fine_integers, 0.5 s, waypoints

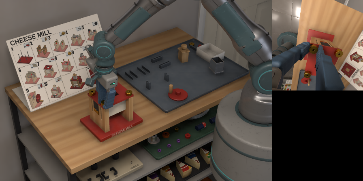R 400 429 153, 10 0 -99, 99 1 10, 24. Base. Camera -759 1073 1165, 67 -45 -59, -56 -83 1
40015,42890,15290,21638,21750,1123,2430,0,0,0

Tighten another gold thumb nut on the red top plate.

40082,42657,15432,23832,19088,1054,0,3,-23,0
